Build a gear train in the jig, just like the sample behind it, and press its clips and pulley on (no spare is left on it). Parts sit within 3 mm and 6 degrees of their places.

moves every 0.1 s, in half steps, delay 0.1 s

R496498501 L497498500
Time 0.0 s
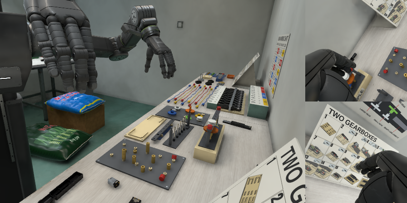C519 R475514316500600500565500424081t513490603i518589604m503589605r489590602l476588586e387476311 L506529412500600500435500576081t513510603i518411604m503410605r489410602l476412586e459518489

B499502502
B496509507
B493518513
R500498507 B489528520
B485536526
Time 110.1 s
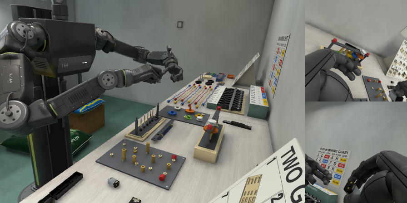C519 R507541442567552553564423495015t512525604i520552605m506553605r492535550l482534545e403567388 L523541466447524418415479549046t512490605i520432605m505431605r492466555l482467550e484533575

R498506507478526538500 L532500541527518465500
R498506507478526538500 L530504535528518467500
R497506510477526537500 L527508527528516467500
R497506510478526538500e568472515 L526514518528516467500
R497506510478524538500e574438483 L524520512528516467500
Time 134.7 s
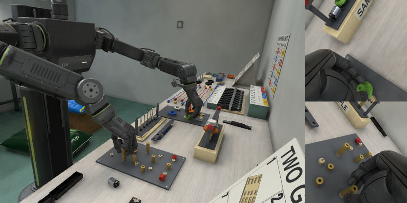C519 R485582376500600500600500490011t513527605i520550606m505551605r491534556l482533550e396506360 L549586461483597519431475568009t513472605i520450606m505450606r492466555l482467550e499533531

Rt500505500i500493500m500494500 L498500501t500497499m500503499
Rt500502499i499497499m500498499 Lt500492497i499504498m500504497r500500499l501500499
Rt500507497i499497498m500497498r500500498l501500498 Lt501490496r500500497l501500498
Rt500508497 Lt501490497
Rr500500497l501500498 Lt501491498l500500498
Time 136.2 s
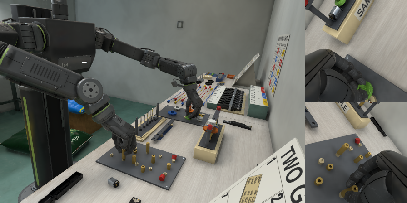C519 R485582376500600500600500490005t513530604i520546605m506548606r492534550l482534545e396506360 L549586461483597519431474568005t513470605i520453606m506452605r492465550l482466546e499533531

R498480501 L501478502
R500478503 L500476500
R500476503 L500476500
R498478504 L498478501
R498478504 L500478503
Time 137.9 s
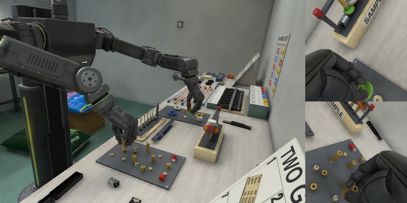C519 R485575377500600500600500490004t513530605i520546605m505547605r492535550l482534545e394503359 L549578461483597519431475568005t513470605i520453606m506452605r492465550l482466546e500530531

R501486512 L482490496499502498500
R503480518498496501500 L474486492498504497500
R505472526498494501500 L465480486494506495500
R506466532 L458474484492506496500
R508462538500492500500 L450470480491508494500
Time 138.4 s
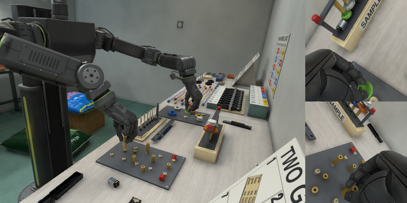C519 R485572379500600500600500492004t513530605i520546605m505547605r492535549l482534545e395502360 L546577459485597519432476569005t513470605i520453606m506452605r492465550l482466546e500529533

R510460545500492500500 L443468477491508494500
R513462548500490500500 L439466475490510493500
R512466551500490500500e526478508 L438466473490510493500
R513474555500490500500 L438466473488510494500e501488512
R511482559500492500500 L437468475488510494500e504480512
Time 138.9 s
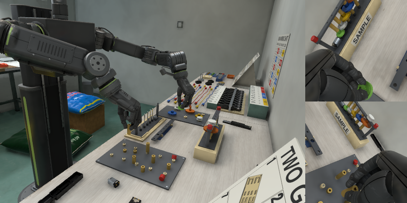C519 R487566387500600500600500498004t513530605i520546605m505547605r492535549l482534545e397499361 L536571454491599513435484574005t513470605i520453606m506452605r492465550l482466546e499529537

R512488561500492500500 L435474479488508494500m499503499l500500499e504482512
R512492563500492500500 L431480481491508494500
R512492563502490499500 L429486485491508494500
R511494566500490497500 L427490489492508496500
R511494566500490500500 L427494492492506496500
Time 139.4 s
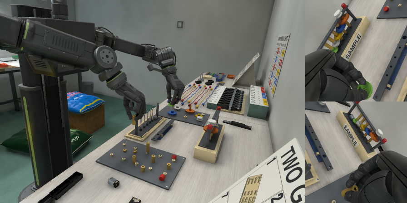C519 R490563398499600500600501504004t513530605i520546605m505547605r492535549l482534545e404496363 L524566449496600507439492579005t513470605i520453606m505452606r492465550l482466545e500527540

R511492566500492500500 L426496495492506496500
R512492563500492500500 L429498495492506496500
R511492559500492500500t499506498 L435502496
R509494553 L448510496494504499500
R506496542500494500500 L462516498
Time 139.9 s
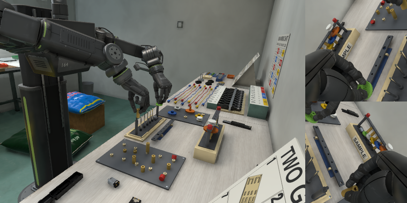C519 R492562410500600500600500510004t513530605i520546605m505547605r492535549l482534545e411495365 L511566448500600502442498581005t513470605i520452606m505452606r492465550l482466545e499529542

R504498532 L476518498m500503499
R501498522t500504499i499498500m501497499 L484516499t501494498l500500501
Rr500500501 Lr500500501
R499498506l500500501
hold
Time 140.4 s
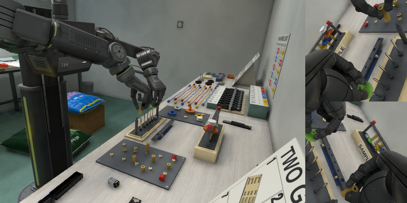C519 R494562416499600500599501512005t512530605i520546606m505548606r492535550l482534545e415495367 L506569447500600500443499582005t513470605i520453606m505452606r492465550l482466545e498532542

L498500501
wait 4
L497498500
hold
Rt501506498m499497498 L497500500
L497502500
hold
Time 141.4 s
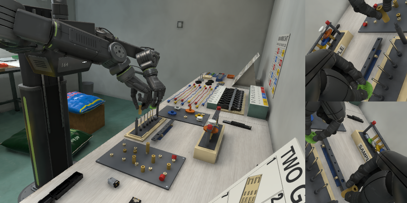C519 R494562416500600500599501512005t513530605i520546606m505548605r492535550l482534546e415495367 L506569447499600500443499582005t513470605i520453606m505452606r492465551l482466546e498532542

L497502500
Rl501500499 L498504501
L498506501
Rm500496498r500500499 L498508501
L498510501
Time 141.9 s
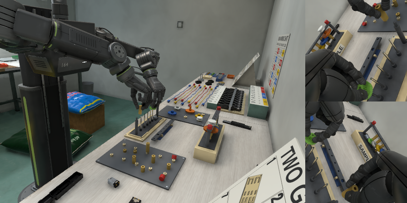C519 R494562416500600500599501512004t513530604i520546606m505548605r492535550l482534545e415495367 L506570447499600500443499582005t513470605i520453606m505452606r492465551l482466546e498532542

L497514500
L497514500
L497514500
L498514501
L498514501
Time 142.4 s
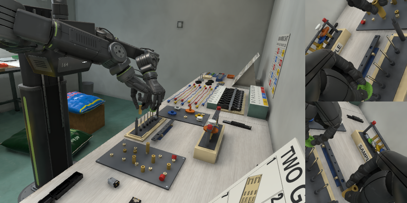C519 R494562416499600500599501512004t513530604i520546606m505548605r492535550l482534545e415495367 L506573447499600500443499582005t513470605i520453606m505453606r492465551l482466546e498534542

L498514501
L498514501
L498514501
L497514500
L497514500e499500498
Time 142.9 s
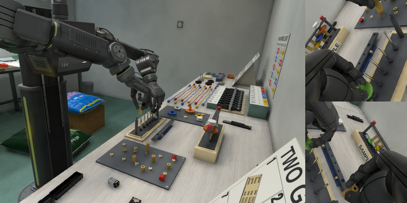C519 R494562416500600500599501512004t513530604i520546606m505548605r492535550l482534545e415495367 L506576447499600500443499582005t513470605i520453606m505452606r492465551l482466546e497535542

L497514500
L497514500
L497514500t500493498m500502499
Rt499506498i499497498m500497499 L498512501499500498500
L498512501
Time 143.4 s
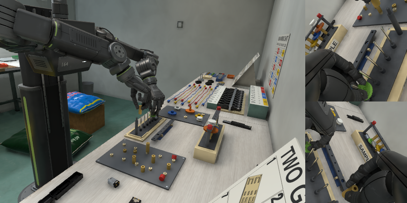C519 R494562416499600500599501512004t513530604i520546606m505548605r492535550l482534545e415495367 L506579447499600501443499582005t512470605i520453606m505452606r492465551l482466546e497536542

L498512501
L498512501m500503499
L498512501t501492498
hold
L498506501
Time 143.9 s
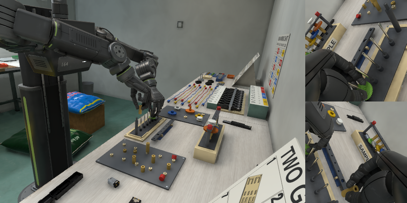C519 R494562416499600500599501512004t512530604i520545605m505548605r492535550l482534545e415495367 L506581447500600500443500582005t512470605i520453606m505452606r492465551l482466546e496537542

hold
L498500501
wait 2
L498500501
Rt501506499i500498500 L498502501t501494498i499503499m500502499
Lt500498500i500501500m500501500
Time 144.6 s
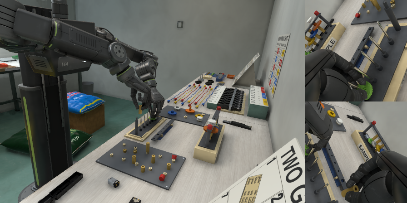C519 R494562416499600500599501512004t512530604i520545605m505548605r492535550l482534545e415495367 L506582447500600500443500582005t512470605i520453606m505452606r492465551l482466546e496537542

Lt500501500i500499500m500499500
Lt500501500i500499500m500499500
Rt501504498 Lt500502500i500498500m500498500
Rr500500501l500500501 Lt500502500i500497500m500497500
Lt500505500i500494500m500494500r500500501l500500501
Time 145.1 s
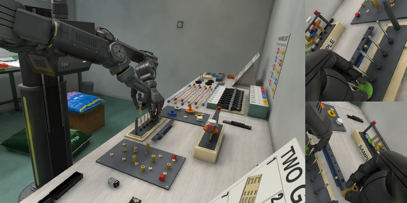C519 R494562416500600500599501512004t513530604i520546606m505548605r492535550l482534545e415495367 L506582447500600500443500582009t512472605i520451606m505450606r492465551l482466546e496537542

Rm500497499 Lm500494499r500500502l500501502
Lm500497499l501501502
Lt501501499r500500502l501501502
Ll501501502
Lr500500502
Ll500500501
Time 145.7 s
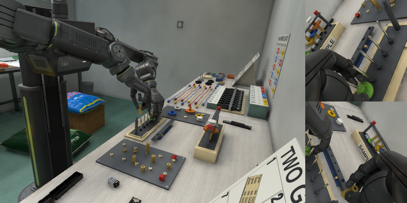C519 R494562416500600500599501512004t513530604i520546606m505548605r492535551l482534546e415495367 L506582447500600500443500582019t513476604i520445606m505445605r492466554l483468549e496537542

hold
Lr500501501
hold
Rt500505499
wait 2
L498496501
R498498504r500500499 L498492501
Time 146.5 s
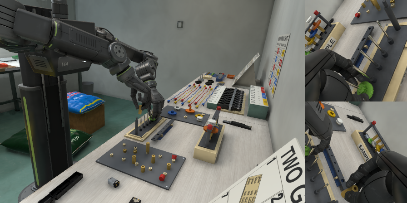C519 R494562416499600500599501512004t513530604i520546606m505548605r492535551l482534546e415495367 L506582447500600500443500582019t513476604i520445606m505445605r492467555l482467550e496537542

R499498508t500506498l500500499 L498484501
R498500511i499497499 L498474501
R499500516500502500500m500496498 L498464501
R501502519 L497456502
R501502522502504499500 L498452501
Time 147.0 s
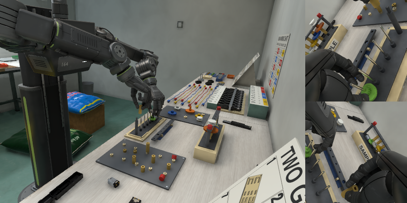C519 R494562418499600500599501512004t513530604i520546606m505548605r492535550l482534545e416495368 L506578447500600500443500582019t513476604i520445606m505445605r492467555l482467550e496536542

R501502522 L498450501
R501502519500504497500 L502450503
R500502517 L504452505500502500500
R499506516 L511456512502504499500
R499508516500502500500 L517462517502508499500
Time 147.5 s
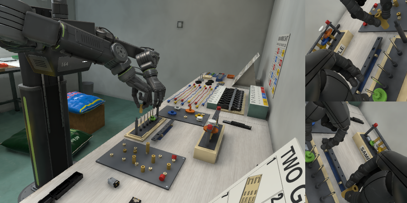C519 R494562421500600500600500510004t513530604i520545606m505548605r492535550l482534545e418496369 L506569447500600500443500582019t513476604i520445606m505445605r492467555l482467550e498532542

R499512513 L525466524502510499500
R500514510 L527468527500510500500
R500514507 L525472527500508500500
R498514504e509502506 L522476523500508500500
R496510505 L516482518
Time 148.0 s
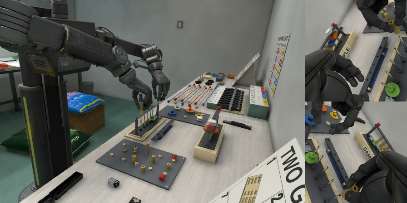C519 R495565423500600500600500509004t513530604i520545606m505548605r492535550l482534545e420497370 L511563452500600501448500585019t513476604i520445606m505445605r492467555l482467550e498528546

R497506502 L511486512
R497504502 L506492508500502500500
hold
hold
hold
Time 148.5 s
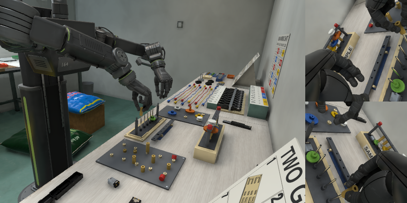C519 R494566424500600500600500509004t513530604i520545606m505548605r492535550l482534545e421497370 L513561454500600501450500587019t513476604i520445606m505445605r492467555l482467550e498527549

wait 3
R497498500
hold
hold
R497500500500500497500
R497500500501500492500
R494500499503500490500
R497502500503500490500
R497502500
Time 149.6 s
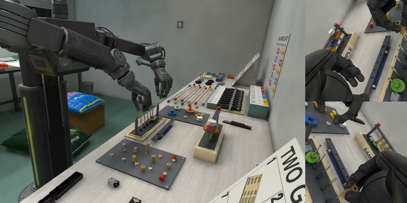C519 R494567423504600501600496509004t513530604i520545606m505548605r492535550l482534545e420498370 L513561454500600501450500587019t513476604i520445606m505445605r492467555l482467550e498527549

R497502500
R497504500
R496506501
R497508502
R498510501
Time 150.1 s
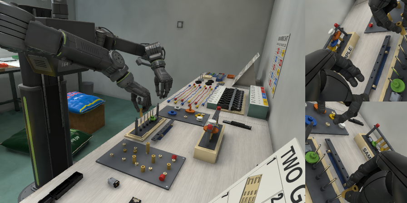C519 R494567423505600502599494509004t513530604i520545606m505548605r492535550l482534545e419499369 L513561454500600501450500587019t513476604i520445606m505445605r492467555l482467550e498527549

R498512501
R498514501
R498514501
R497512500
R497512500
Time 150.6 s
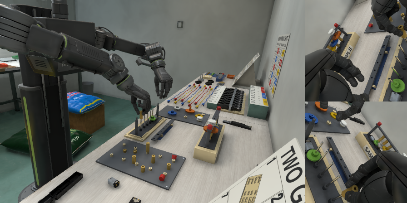C519 R494570423505600502599495509004t513530604i520545606m505548605r492535550l482534545e419501369 L513561454500600501450500587019t513476604i520445606m505445605r492467555l482467550e498527549

R497514500
R497514500
R497514500
R497514500t499505499
R497514500
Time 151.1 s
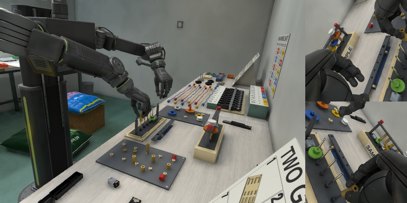C519 R494573423505600502599495509004t513530604i520546606m505548605r492535550l482534545e420503369 L513561454500600501450500587019t513476604i520445606m505445605r492467555l482467550e498527549

R498514501
R500514500 L497498500
R500514500
R500514500
R498512501
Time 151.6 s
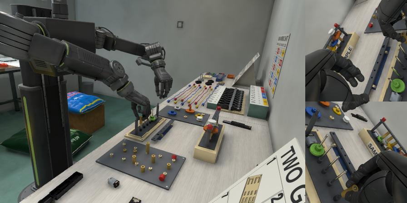C519 R494576423505600502599495509004t513530605i520546606m505548605r492535550l482534545e420505369 L513561454500600501450500587019t513476604i520445606m505445605r492467555l482467550e498527549

hold
hold
hold
hold
R497500500
R497502500
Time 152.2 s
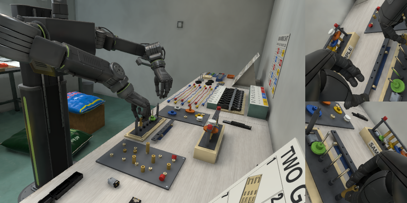C519 R494577423505600502599495509004t512530605i520545606m505548605r492535550l482534545e421506369 L513561454500600501450500587019t513476604i520445606m505445605r492467555l482467550e498527549

R497506500
R498508501
R498510501t500504499i499498499m500497499
Rt500501500i500499500m500499500
Rt500499500i500501500m500501500
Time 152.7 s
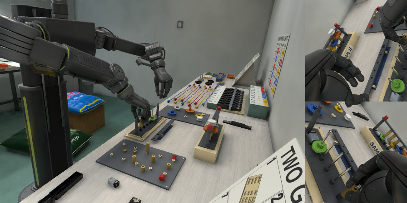C519 R494578423505600502599495509004t512530605i520545606m505548605r492535550l482534545e421507369 L513561454500600501450500587019t513476604i520445606m505445605r492467555l482467550e498527549

Rt500499500i500501500m500501500
Rt500498500i500502500m500502500
Rt500497500i500503500m500503500
Rt500495500i500508500m500506500r500500501l500500501
Rr500499502l500499503
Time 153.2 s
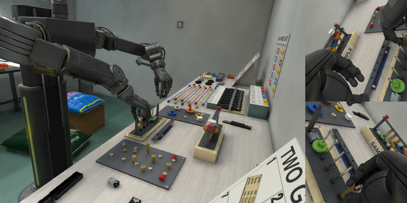C519 R494579423505600502599494509009t512527605i520548606m505551606r492535550l482534545e421507369 L513561454500600501450500587019t513476604i520445606m505445605r492467555l482467550e498527549

Rr500498503
Rr500498503l500499503
hold
Rr500500502
Rr500501502l501500501
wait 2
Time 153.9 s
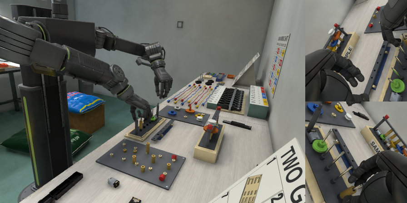C519 R494579423505600502599494509020t512523605i520555606m505556606r492533555l482532549e421507369 L513561454500600501450500587019t513476604i520445606m505445605r492467555l482467550e498527549

R498494501t500501500m500499500 L500500503t500501500i500499499
R498490501 L502500506500498500500e501494504
R498478501 L508502514500496500500
R497466500 L513504521500494500500
R497450500 L519506533500492500500
R496442498 L525508541500492500500
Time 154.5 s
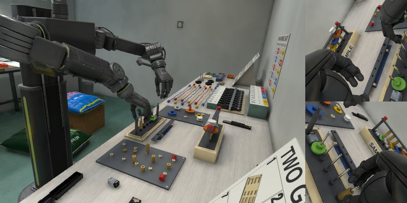C519 R494577423505600502599494509018t512524605i520555606m505555606r492534555l483532550e420506369 L514562455500600501449500586020t513477604i520444605m505445605r492467555l482467550e498526550

R494442485500502503500 L531510549499490498500
R489450471 L535510554499488498500
R483464450498506504500e464468484 L537512557500486500500
R479478434498508504500e454476482 L538510559500486500500
R476488423499508506500 L540512558500486500500
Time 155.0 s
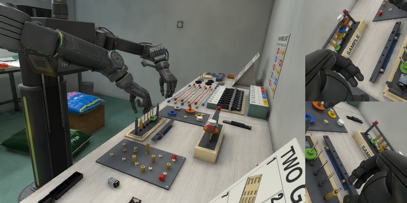C519 R493567420504600501600496508018t512524605i520555606m505555606r492534555l483532550e416499367 L520564464500600500443500582020t513477604i520444605m505445605r492467555l482467550e495526558

R474492420499508506500 L541512559500486500500
R474494420499508506500 L541512559500486500500e483490537
R475500422498510504500 L539510560502486499500
R476512426498510504500 L539510560502486499500
R478528429500510503500 L538512559500486500500
